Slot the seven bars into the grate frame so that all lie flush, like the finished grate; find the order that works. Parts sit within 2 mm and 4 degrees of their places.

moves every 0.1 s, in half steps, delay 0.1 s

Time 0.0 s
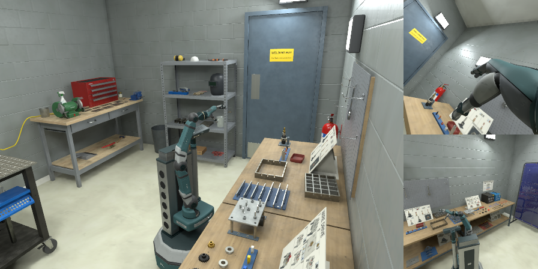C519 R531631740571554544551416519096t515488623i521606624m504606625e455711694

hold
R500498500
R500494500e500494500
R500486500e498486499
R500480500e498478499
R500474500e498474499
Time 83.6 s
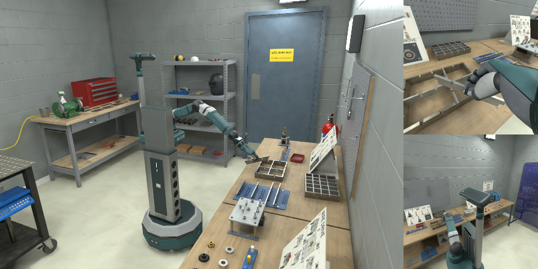C519 R593702692558580516526500403001t516539624i522555625m504556624e490616755

B552498471
R498498499 B556498469
B560498468
B563498467
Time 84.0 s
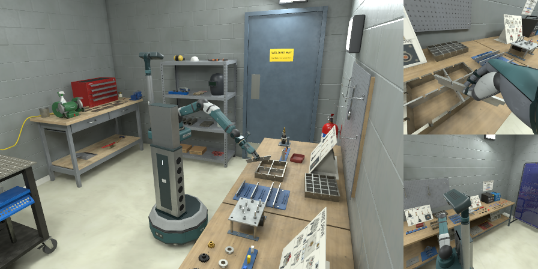C519 R596702697559580511517500401001t516539624i522555625m504556624e499616767

B566498464
B568497463
B570497461
B571497461
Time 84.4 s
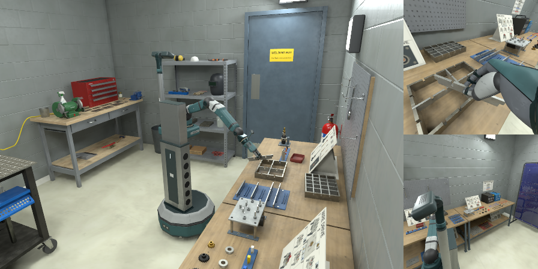C519 R600702701560580504506500400001t516539624i522555625m504556624e512616783

B573497461
Ri499490496m500495498 B574497460
B574497461
B573497460
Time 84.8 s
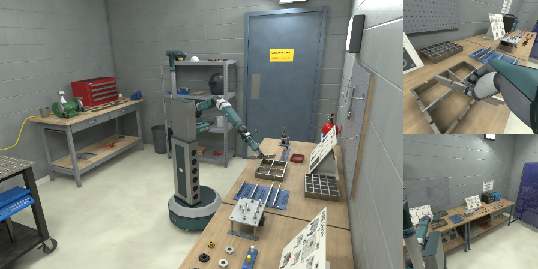C519 R606702707560580496493500400001t516539624i522555625m504556624e529616798

B573497461
B572497462
B571497463
B568498464
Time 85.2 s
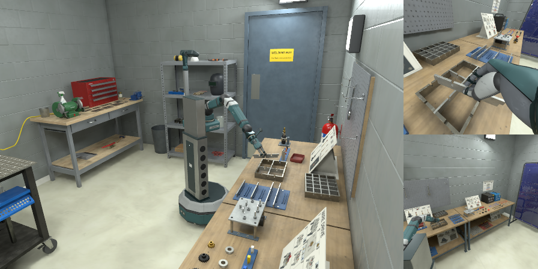C519 R613702711559580489481500402001t516539624i522555625m504555624e547616811

B566498466
B563498466
B560498468
B556498471
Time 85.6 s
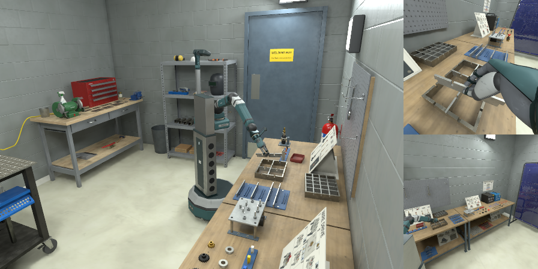C519 R619702714557580482470500404001t516539624i522555625m504555624e565616821

B552499473
B548499475
B544499476
B539499479
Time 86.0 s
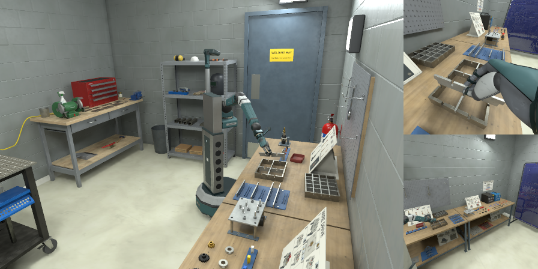C519 R624702716555580478462500407001t516539624i522555625m504555624e580616827

B534499483
R502498501 B529500486
B523500489
B517500491
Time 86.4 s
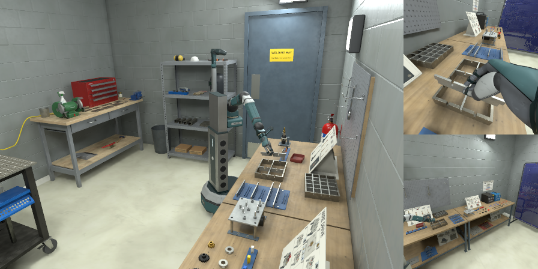C519 R628702717554580475458500409001t516539624i522555625m504555624e590616831

B512500493
B507500495
hold
hold
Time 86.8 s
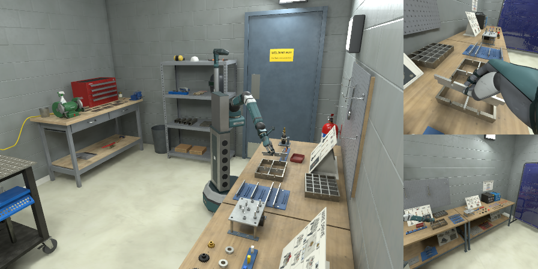C519 R630702717554580474456500410001t516539624i522555625m504555624e595616832

hold
hold
hold
hold
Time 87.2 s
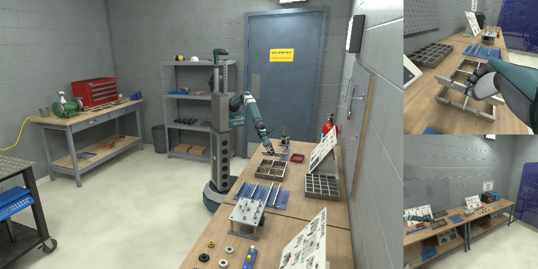C519 R629702717554580474456500410001t516539624i522555625m504555624e594616832

R491512488498498503500 B500500500
R484524475495496506500
R482534474496496509500
R484532478497496508500
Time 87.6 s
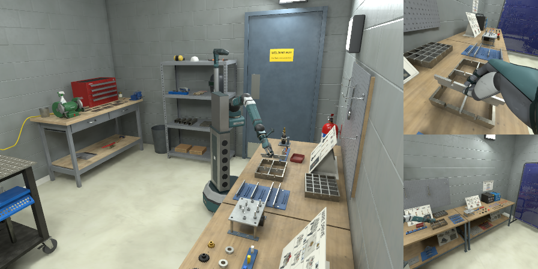C519 R627705713552581473458497409001t516539624i522555625m504555624e594620830

R490526487t502513495i498489495m501495497
R495518496
hold
R499500502
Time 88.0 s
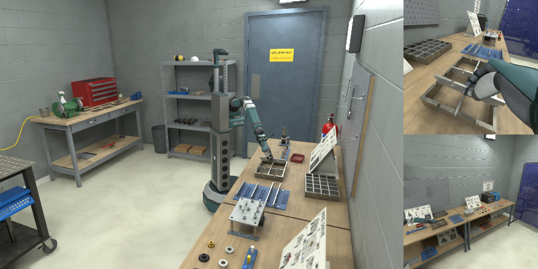C519 R625711711550583473459495409001t516539624i520555625m504555624e593626828

hold
hold
R500486500
R500476500
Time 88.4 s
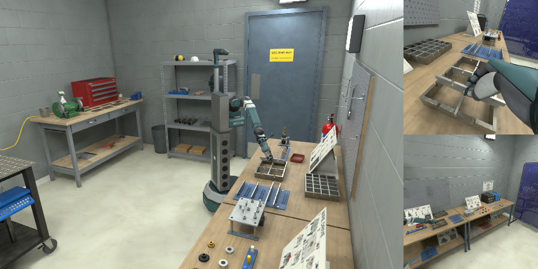C519 R625711711550583473459495409001t516539624i520555625m504555623e593626827

R499472502
R499478502
R500486500
hold
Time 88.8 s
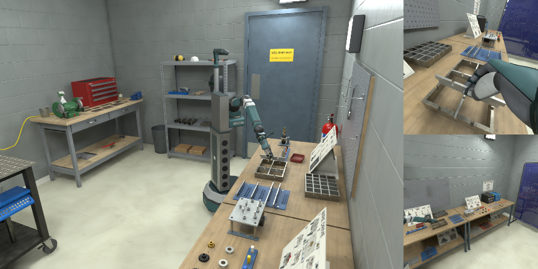C519 R625706711550582473459495409001t516539624i520555624m504555623e593623828

hold
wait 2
R502498501t501514495i500490496m500496498
hold
hold
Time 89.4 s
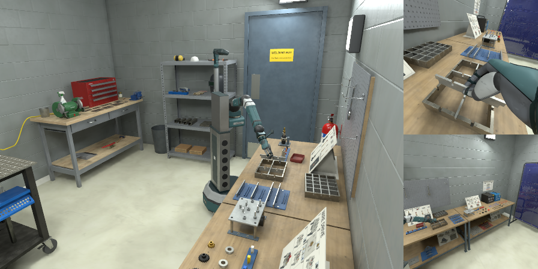C519 R625706711550582473459495409001t516539624i521555625m504555623e593623829

hold
B496500504
B484500513
B471499523
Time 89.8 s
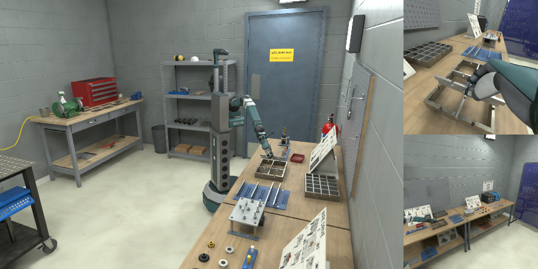C519 R626706712550583474460495409001t515539624i521554625m504555623e593623829

R496498499 B467499525
R499498502 B476500517
R503498502
hold
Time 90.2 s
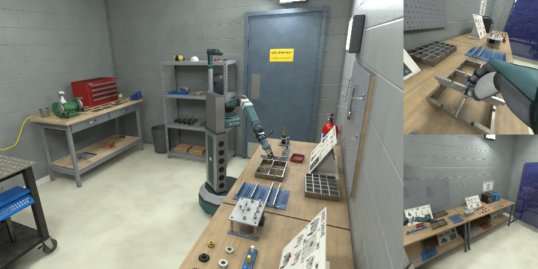C519 R626706712552582477466495406001t515539624i521554625m504555623e587623827

hold
hold
R494504498502504497500 B500500500
R494510498503506492500
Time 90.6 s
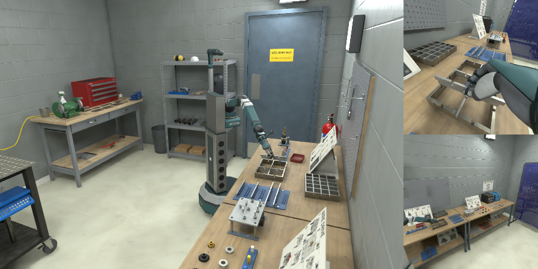C519 R626706712552582477465495406001t515539624i521554625m504555623e587623827

R492514497503508492500
R492514497502506494500
R496514499502504497500
R497512500
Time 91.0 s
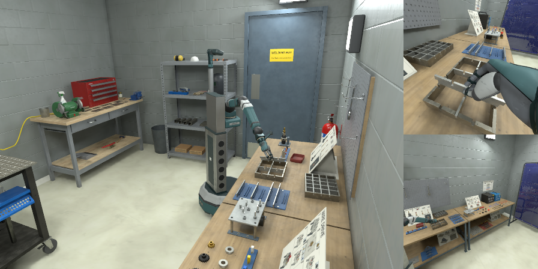C519 R625709711554580476460499408001t515539624i521554625m504555623e586625826

hold
hold
hold
R500498503497500500500
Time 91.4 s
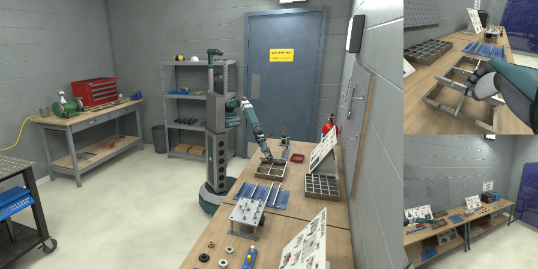C519 R625710711554580476460500408001t515539624i521554625m504555623e586626825

hold
R502502501
hold
R502502501
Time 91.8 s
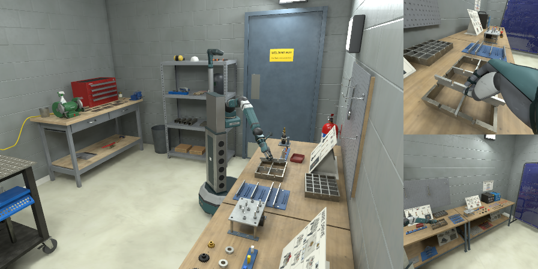C519 R625711711555580475460499408001t515539624i521554625m504555623e586626825

R500502503
R499502502
R498502499
R500502500
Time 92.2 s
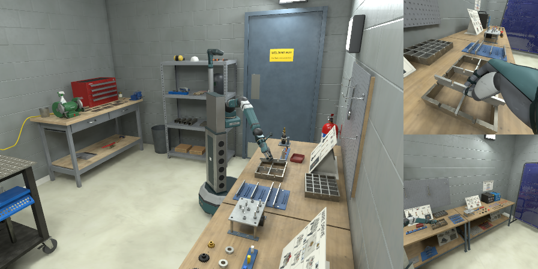C519 R625712711555580475460499408001t515539624i521555625m504555623e586627825

hold
R502500501
R498502499
R498502499
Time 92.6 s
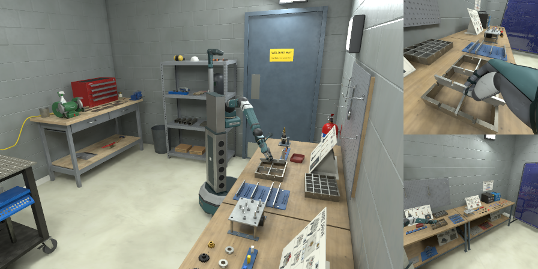C519 R625712711555580475460499408001t515539624i521554625m504555623e586627825

R499500502
R500500503
Rt503515495m500497499
hold
